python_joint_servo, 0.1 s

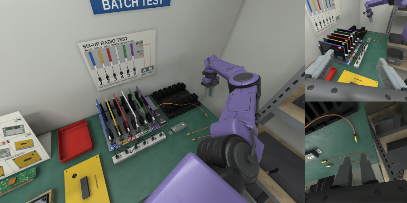R joints 117 80 34 45 71 116 -54, 295 -728 964, -33 16 -93, -43 -90 0, 22. L joints 149 108 40 127 -14 -76 128, 382 217 1186, 13 -95 -29, -98 -8 -18, 94. Torso joints 819. Base. Head -42 47. Camera 108 -53 1535, 51 -46 -73, -67 -74 0
right.servo_j([2.038, 1.398, 0.597, 0.782, 1.231, 2.021, -0.935])
right.gripper.move(0.022)
left.servo_j([2.600, 1.884, 0.706, 2.222, -0.246, -1.333, 2.234])
left.gripper.move(0.094)
torso.move(0.819)
base.move(0.000, 0.000, 0.000)
head.move(-0.738, 0.819)

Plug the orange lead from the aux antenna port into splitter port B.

right.servo_j([1.880, 1.381, 0.625, 0.771, 1.389, 1.887, -0.879])
left.servo_j([2.600, 1.883, 0.706, 2.223, -0.247, -1.332, 2.234])
